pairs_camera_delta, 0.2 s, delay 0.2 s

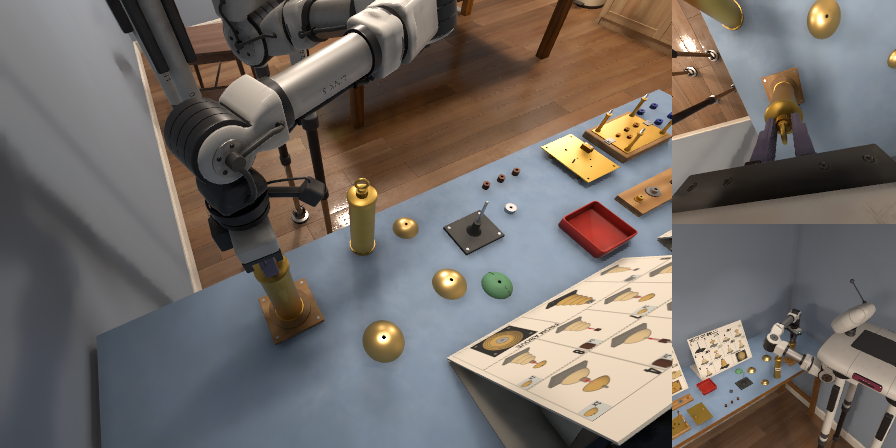R -101 54 493, 7 59 81, 39 73 -56, 21. Base. Camera 618, -7 -59 -81

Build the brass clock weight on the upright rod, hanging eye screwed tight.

position x=-1 y=+2 z=+4 grip=-21 | base forward=+0 left=+0 turn_left=+0.0
